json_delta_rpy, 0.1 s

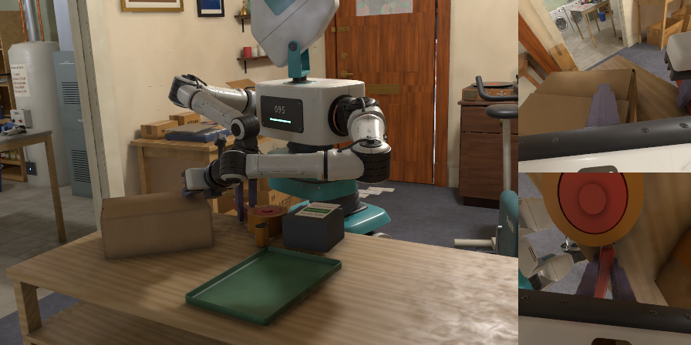R 319 50 18, -4 -15 -99, 97 -25 0, 22. L 494 46 120, 1 -91 -41, -99 6 -15, 0. Base. Camera 1144 1340 517, -55 -80 -24, -82 57 -6

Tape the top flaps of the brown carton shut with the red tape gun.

{"right": {"grip": 0.00}}
